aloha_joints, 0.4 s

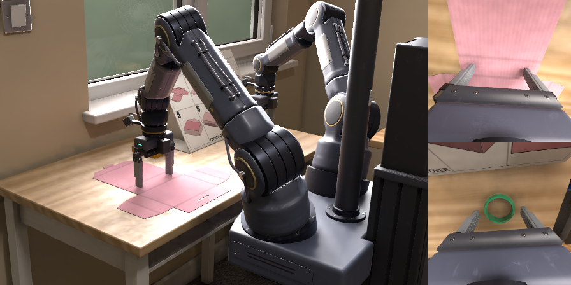R joints 30 39 -1 75 -19 57 -21, 493 -487 37, 0 0 -100, 0 -100 0, 93. L joints -22 53 -4 86 -21 50 34, 511 43 18, 0 0 -100, 0 -100 0, 110. Torso joints 430. Base. Camera -459 1104 609, 56 -77 -32, -80 -60 3
[-0.382, 0.931, -0.076, 1.499, -0.359, 0.865, 0.588, 1.00, 0.516, 0.684, -0.026, 1.304, -0.338, 0.992, -0.372, 0.85, 0.430, 0.000, 0.000, 0.000]

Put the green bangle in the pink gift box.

[-0.377, 0.946, -0.078, 1.500, -0.361, 0.846, 0.589, 1.00, 0.526, 0.715, -0.029, 1.307, -0.340, 0.957, -0.374, 0.91, 0.430, 0.000, 0.000, 0.000]
